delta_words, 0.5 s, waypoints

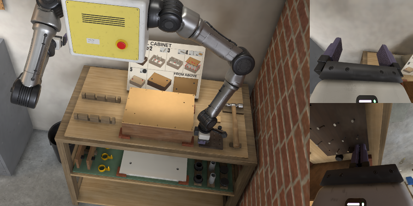R 316 1375 1042, 0 100 0, -11 0 -99, 2. L -450 1025 1415, 7 22 97, 99 8 -9, 94. Base. Camera 1416, 4 73 69, 100 -5 0

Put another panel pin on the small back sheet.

R left 12 up 139 away 9 tipaway 0 close 2 B500500500
